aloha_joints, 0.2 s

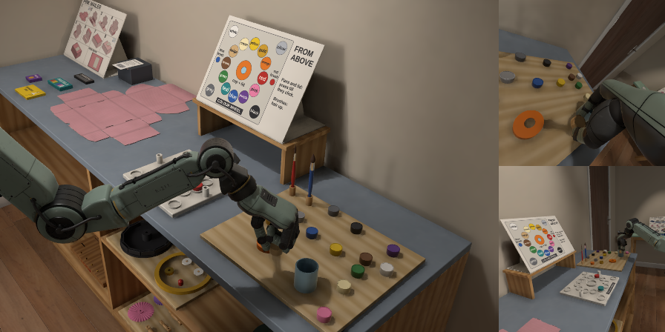R joints 41 29 88 -12 -79 17, 580 -464 91, 2 -3 -100, 50 -86 4, 12, tips 19 34 148, 20 78 150, 8 52 79, -13 49 71. Torso joints 560. Base. Camera -131 -1004 831, 64 57 -51, 67 -74 2
[0.713, 0.502, 1.537, -0.209, -1.385, 0.303, 0.10, 0.019, 0.034, 0.148, 0.020, 0.078, 0.150, 0.008, 0.052, 0.079, -0.013, 0.049, 0.071, 0.560, 0.000, 0.000, 0.000]

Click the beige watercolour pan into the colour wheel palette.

[0.711, 0.501, 1.540, -0.210, -1.389, 0.304, 0.00, 0.021, 0.054, 0.142, 0.023, 0.059, 0.144, 0.008, 0.053, 0.076, -0.013, 0.050, 0.068, 0.560, 0.000, 0.000, 0.000]
